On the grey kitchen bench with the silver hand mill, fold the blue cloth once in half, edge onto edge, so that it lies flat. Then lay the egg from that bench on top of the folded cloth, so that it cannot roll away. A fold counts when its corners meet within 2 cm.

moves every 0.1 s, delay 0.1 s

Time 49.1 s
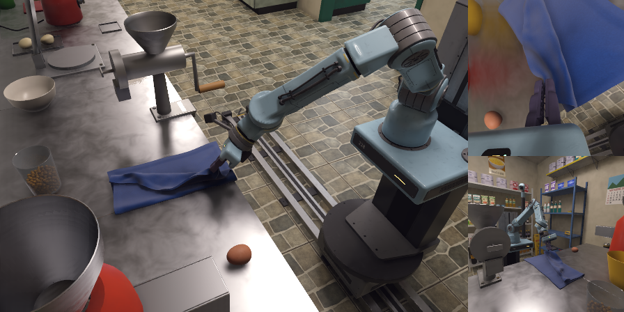C542 R482662421435573478509536593003e584581436

R493493521470506494500
R495497520469508492500
R496501518469509491500
R496504517470510491500
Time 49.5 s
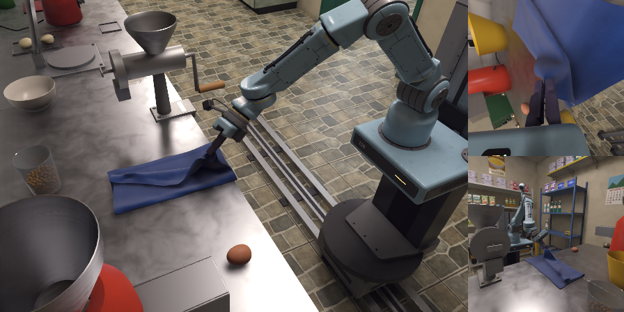C542 R480659430438563453521571567003e575576455

R496506516471511491500
R496507516471511490500
R497508516471511490500
R498509517470511489500
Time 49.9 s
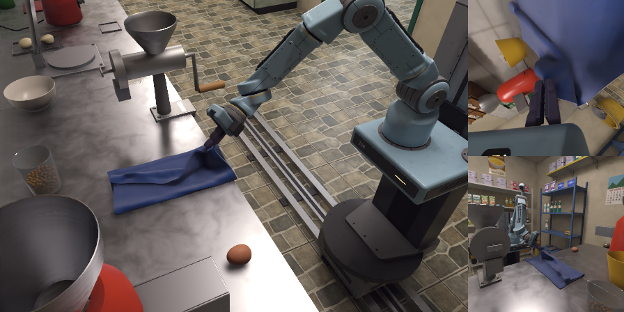C542 R478661437437547438540588526003e567578468

R499510516470510489500
R499510517471509489500
R501512517471508489500
R503513518471507489500
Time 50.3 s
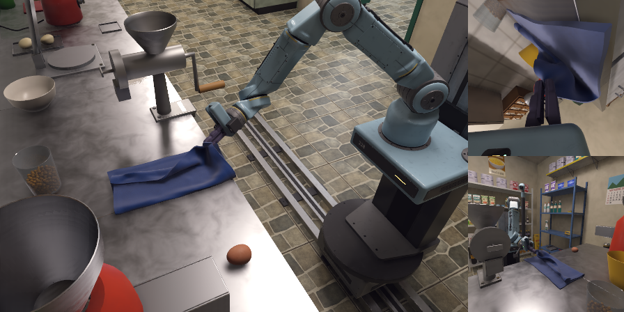C542 R478665445433528431555581479003e559584482

R504514519471506489500
R505514517473505489500
R503509510483503493500
hold
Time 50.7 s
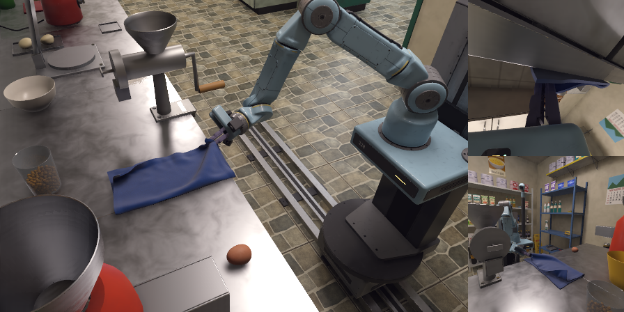C542 R479671453429509430563554444003e552594499

hold
R500500501
hold
hold
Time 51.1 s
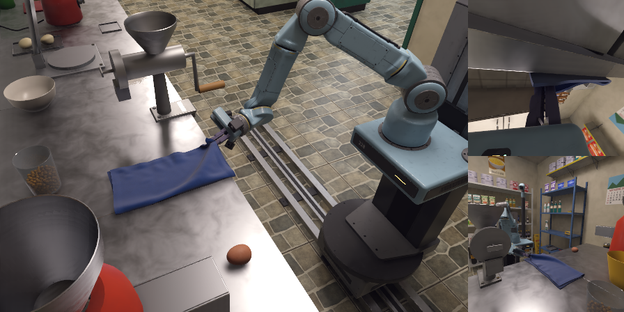C542 R480672453429507430564550441003e552596501

hold
hold
R497500506
R495500511
R496500509
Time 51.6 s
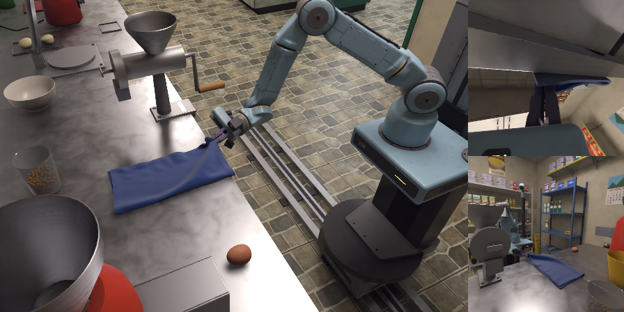C542 R479672455429507430564550441003e552596501

hold
hold
hold
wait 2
R500488493
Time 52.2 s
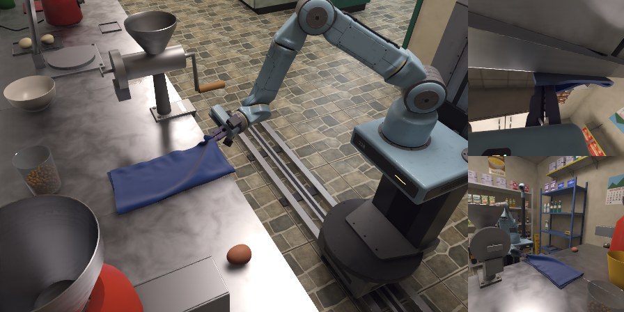C542 R478672456429507430564550441003e552596502

R498476486
R498471484
R497473489
R497482496
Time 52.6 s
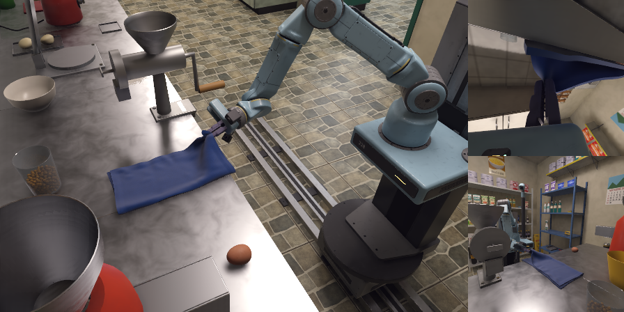C542 R477662451429507430564550441003e555590499

R498495504
R498509510
R500517513
R501521513e491514506
